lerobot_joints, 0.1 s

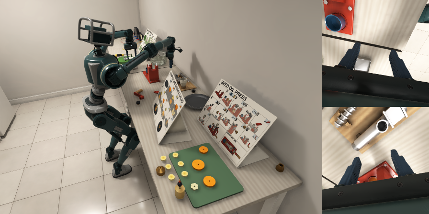R joints 119 10 -124 55 -51 86 71, 582 -112 149, 0 0 -100, -60 -80 0, 63. L joints 119 51 -89 119 118 -102 -30, 345 186 193, 0 0 -100, -98 20 0, 62. Torso joints 303. Base. Camera -256 -1481 785, 38 74 -55, 87 -49 -5
{"right_j1.pos": 118.5, "right_j2.pos": 10.3, "right_j3.pos": -123.8, "right_j4.pos": 54.5, "right_j5.pos": -51.2, "right_j6.pos": 86.2, "right_j7.pos": 71.0, "right_grip.pos": 58, "left_j1.pos": 119.3, "left_j2.pos": 50.9, "left_j3.pos": -88.6, "left_j4.pos": 119.0, "left_j5.pos": 118.2, "left_j6.pos": -101.6, "left_j7.pos": -30.2, "left_grip.pos": 56, "t1.pos": 302.6, "forward.pos": 0.0, "left.pos": 0.0, "turn_left.pos": 0.0}

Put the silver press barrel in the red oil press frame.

{"right_j1.pos": 118.3, "right_j2.pos": 10.8, "right_j3.pos": -125.1, "right_j4.pos": 54.5, "right_j5.pos": -50.7, "right_j6.pos": 85.3, "right_j7.pos": 78.9, "right_grip.pos": 58, "left_j1.pos": 119.3, "left_j2.pos": 50.9, "left_j3.pos": -88.6, "left_j4.pos": 119.0, "left_j5.pos": 118.2, "left_j6.pos": -101.7, "left_j7.pos": -30.2, "left_grip.pos": 56, "t1.pos": 302.7, "forward.pos": 0.0, "left.pos": 0.0, "turn_left.pos": 0.0}
